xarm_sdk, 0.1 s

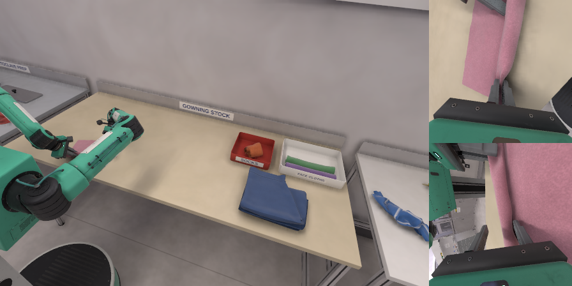R 547 -51 47, -79 -3 -61, 59 22 -77, 58. L 478 100 27, 53 -7 -85, -82 -31 -48, 7. Base. Camera -225 -852 901, 76 18 -62, 28 -96 7
right.set_servo_cartesian([546.7, -50.9, 47.3, -128.5, -9.2, 99.3])
right.set_gripper_position(445)
left.set_servo_cartesian([477.6, 100.3, 26.8, -150.2, -12.9, -76.2])
left.set_gripper_position(57)
base.move(0.0, 0.0, 0.0)

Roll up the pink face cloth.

right.set_servo_cartesian([557.0, -47.1, 49.1, -133.3, -9.9, 100.1])
right.set_gripper_position(464)
left.set_servo_cartesian([477.3, 100.6, 27.0, -150.5, -13.0, -76.2])
left.set_gripper_position(46)
